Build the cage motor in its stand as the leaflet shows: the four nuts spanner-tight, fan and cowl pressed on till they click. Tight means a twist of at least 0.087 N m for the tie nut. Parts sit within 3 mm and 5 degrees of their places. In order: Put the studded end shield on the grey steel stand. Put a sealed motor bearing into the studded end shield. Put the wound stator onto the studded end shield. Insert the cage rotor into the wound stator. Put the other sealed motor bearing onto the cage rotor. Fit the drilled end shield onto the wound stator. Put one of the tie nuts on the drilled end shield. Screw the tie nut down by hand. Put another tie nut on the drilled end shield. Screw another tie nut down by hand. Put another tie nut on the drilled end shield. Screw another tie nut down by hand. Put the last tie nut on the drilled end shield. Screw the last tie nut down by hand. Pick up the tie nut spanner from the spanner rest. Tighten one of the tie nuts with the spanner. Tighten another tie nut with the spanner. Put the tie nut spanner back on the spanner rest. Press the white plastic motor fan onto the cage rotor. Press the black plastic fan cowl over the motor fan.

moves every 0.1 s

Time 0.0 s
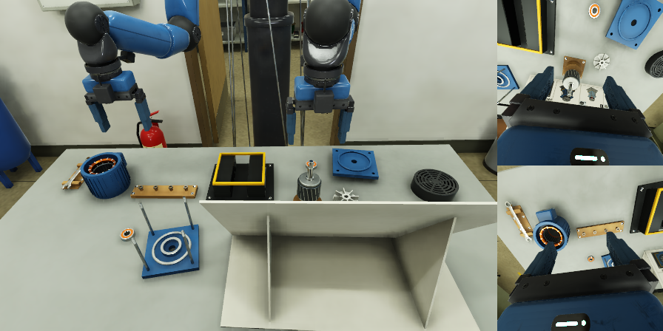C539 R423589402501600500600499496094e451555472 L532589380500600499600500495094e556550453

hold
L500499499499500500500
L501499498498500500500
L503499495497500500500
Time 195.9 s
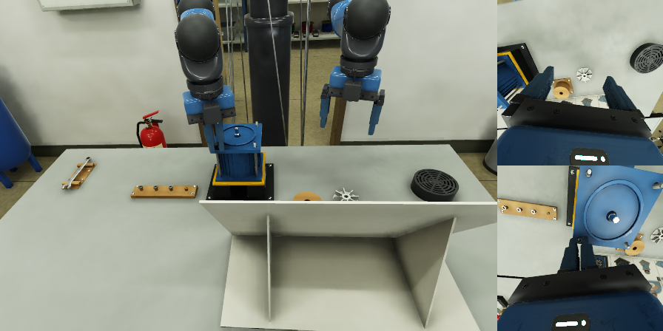C539 R478593383501600500598499521010e465541461 L552592395499600499592500462094e565545473

R497500500500526501500
R497500500500525501500
R497500500500520500500
R498500500500514500500
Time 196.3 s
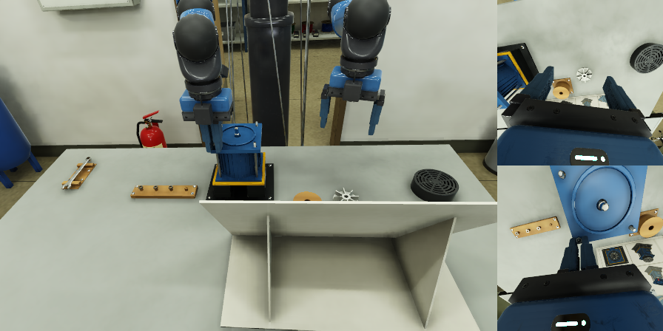C539 R477593383501600500599499489010e465541461 L552592395499600499592500462094e565545473

R498500499500507500500
R499500499
hold
hold
R499500499499505500500
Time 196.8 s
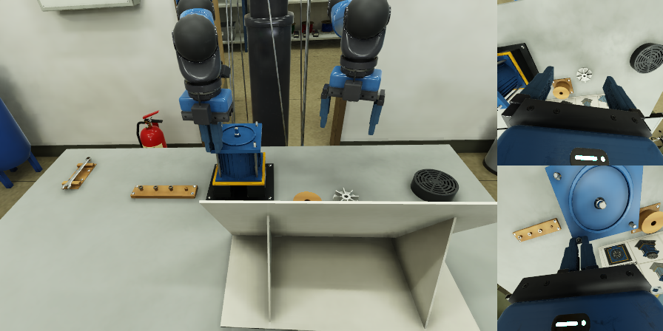C539 R477593383501600501599499483010e464541461 L552592395499600499592500462094e565545473

R498499500499511500500
R498499500500517500500
R497500501500522501500
R498500501500523501500
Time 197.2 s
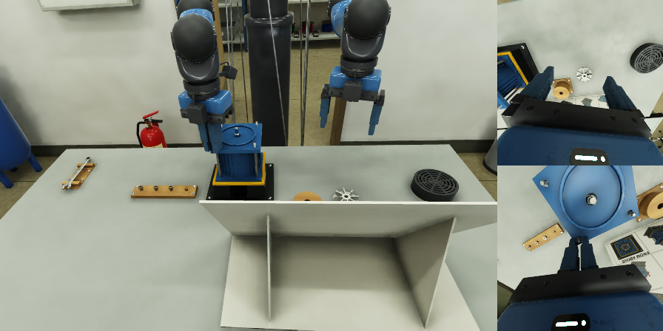C539 R477593383501600500591499459010e464541462 L552592395499600499592500462094e565545473

R498500500500523500500
R498500501500524500500
R498500501500524500500
R498500501500524500500
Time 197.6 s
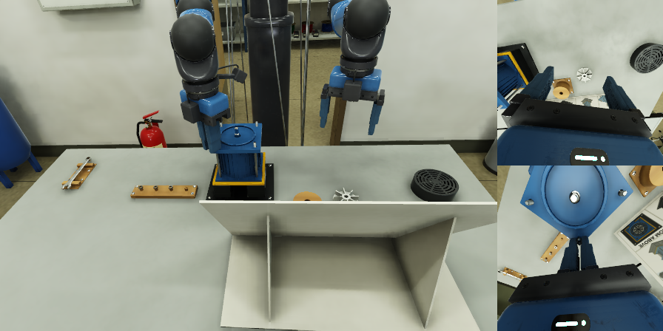C539 R476593383501600500573499432010e464541462 L552592395499600499592500462094e565545473

R499500501500524500500
R499500502500524500500
R499500502499524500500
R500500501500524501500
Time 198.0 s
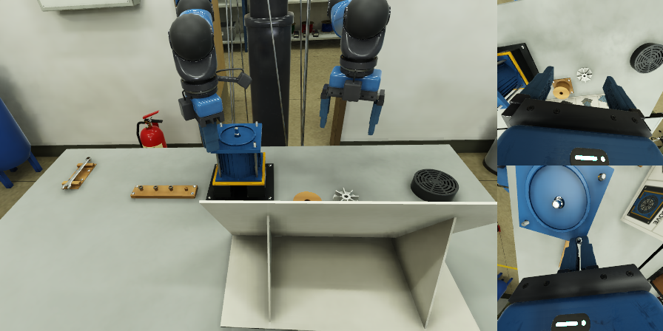C539 R475593384501600499539499408010e464541463 L552592395499600499592500462094e565545473

R500500501500523501500
R500500501500519500500
R500499500500514500500
R500499500500507500500
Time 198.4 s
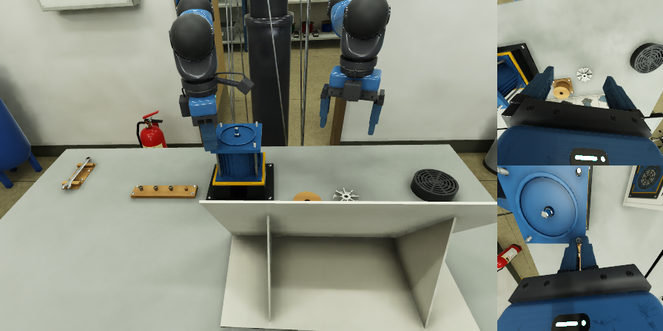C539 R475593385500600500513500401010e464541463 L552592395499600499592500462094e565545473

hold
hold
R500499500499505500500
R500499500499510500500
